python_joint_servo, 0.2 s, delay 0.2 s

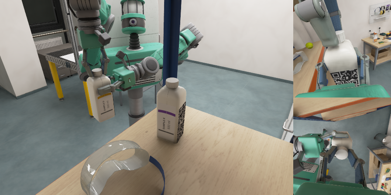R joints 149 -15 -36 54 30 -105 157, 540 -297 1527, 0 0 -100, 8 -100 0, 32. L joints 127 -11 62 70 98 -14 38, 540 -306 1471, 28 -96 -6, -96 -28 0, 56. Torso joints 492. Base. Camera 1156 -370 1765, -81 32 -49, 38 93 -2
right.servo_j([2.597, -0.265, -0.626, 0.938, 0.529, -1.830, 2.741])
right.gripper.move(0.032)
left.servo_j([2.217, -0.187, 1.078, 1.216, 1.712, -0.245, 0.671])
left.gripper.move(0.056)
torso.move(0.492)
base.move(0.000, 0.000, 0.000)

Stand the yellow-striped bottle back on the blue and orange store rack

right.servo_j([2.593, -0.262, -0.630, 0.923, 0.531, -1.840, 2.760])
right.gripper.move(0.052)
left.servo_j([2.220, -0.190, 1.077, 1.213, 1.770, -0.237, 0.618])
left.gripper.move(0.047)
